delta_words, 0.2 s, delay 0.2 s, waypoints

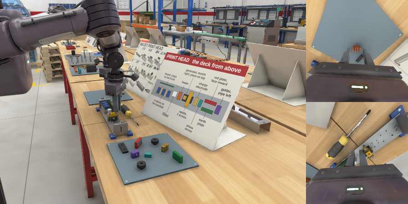R -153 378 970, 0 100 0, -26 0 -97, 13. L -231 384 1283, 0 100 0, 59 0 81, 38. Base. Camera 1329, 0 34 94, 100 0 0

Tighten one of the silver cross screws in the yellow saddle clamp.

R right 5 near 15 tipaway 0 L near 1 cw 1 B501500500
